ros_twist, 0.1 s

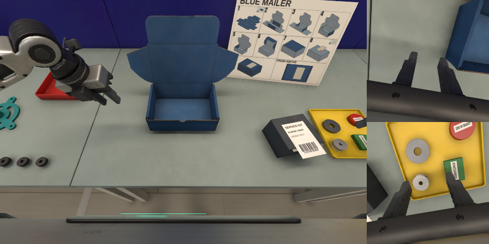R 355 -559 110, 19 0 -98, -2 -100 0, 57. L 416 219 146, 21 -17 -96, -1 -98 17, 35. Base. Head 0 57. Camera 110 0 504, 54 0 -84, 0 -100 0

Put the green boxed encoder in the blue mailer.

right_twist: {linear: {x: -0.040, y: -0.185, z: -0.124}, angular: {x: 0.02, y: 0.05, z: -0.07}}
right_gripper: {position: 0.057}
left_twist: {linear: {x: 0.000, y: 0.000, z: 0.000}, angular: {x: 0.00, y: 0.00, z: 0.00}}
left_gripper: {position: 0.035}
cmd_vel: {linear: {x: 0.000, y: 0.000}, angular: {z: 0.00}}
head: {pan: 0.00, tilt: 0.00}
